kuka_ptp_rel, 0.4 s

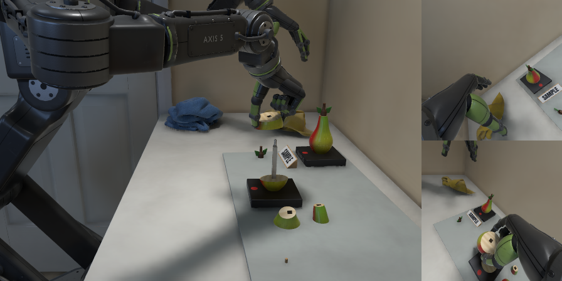R joints 69 58 -74 107 83 -51 20, 481 -160 164, -14 25 -96, 85 53 1, 34, tips 15 14 124, 15 80 125, 6 45 63, -10 42 56, -22 42 51. L joints 65 33 -48 104 43 -98 48, 548 156 251, 0 0 -100, -100 0 0, 96, tips 15 12 123, 21 -106 124, 4 -106 125, -13 -107 122, -28 -104 102. Torso joints 388. Base. Camera 391 -930 382, -4 95 -32, 100 4 -1

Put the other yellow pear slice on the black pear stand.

R: PTP_REL {A1 -0.91, A2 4.31, A3 0.36, A4 2.05, A5 -7.49, A6 0.53, A7 10.17}
R: GRIP(18.5)
L: PTP_REL {A1 0.00, A2 0.00, A3 0.00, A4 -0.05, A5 0.00, A6 0.04, A7 -0.03}
